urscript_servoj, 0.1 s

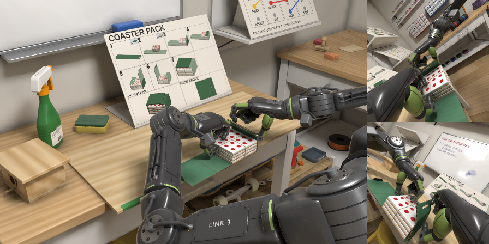R joints 73 54 -87 121 12 -34 75, 517 -75 57, 45 37 -81, 70 42 58, 31, tips 16 15 107, 16 78 107, 6 44 74, -10 40 66, -21 39 60. L joints 55 28 -46 86 98 -62 -46, 517 6 38, 6 -43 -90, -12 89 -43, 13, tips 18 -27 106, 17 -66 107, 6 -43 74, -10 -40 66, -22 -39 60. Torso joints 279. Base. Camera -167 672 615, 69 -55 -47, -62 -78 0
servoj([1.2741, 0.9460, -1.5142, 2.1165, 0.2070, -0.5977, 1.3068]) # right
rq_move(174) # right
set_thumb([0.016, 0.015, 0.107]) # right
set_index([0.016, 0.078, 0.107]) # right
set_middle([0.006, 0.044, 0.074]) # right
set_ring([-0.010, 0.040, 0.066]) # right
set_little([-0.021, 0.039, 0.060]) # right
servoj([0.9573, 0.4803, -0.8113, 1.5007, 1.7041, -1.0840, -0.8000]) # left
rq_move(221) # left
set_thumb([0.018, -0.027, 0.106]) # left
set_index([0.017, -0.066, 0.107]) # left
set_middle([0.006, -0.043, 0.074]) # left
set_ring([-0.010, -0.040, 0.066]) # left
set_little([-0.022, -0.039, 0.060]) # left
set_torso([0.279])
set_base([0.000, 0.000, 0.0000])

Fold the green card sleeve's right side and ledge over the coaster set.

servoj([1.3975, 0.9322, -1.6151, 2.0765, 0.3870, -0.5310, 1.1789]) # right
set_index([0.016, 0.078, 0.108]) # right
set_middle([0.006, 0.044, 0.073]) # right
set_ring([-0.010, 0.040, 0.065]) # right
servoj([0.9542, 0.4766, -0.8195, 1.4943, 1.6960, -1.0841, -0.8017]) # left
rq_move(218) # left
set_index([0.016, -0.069, 0.111]) # left
set_ring([-0.009, -0.040, 0.066]) # left
set_little([-0.021, -0.039, 0.060]) # left
set_base([0.000, 0.000, 0.0006])
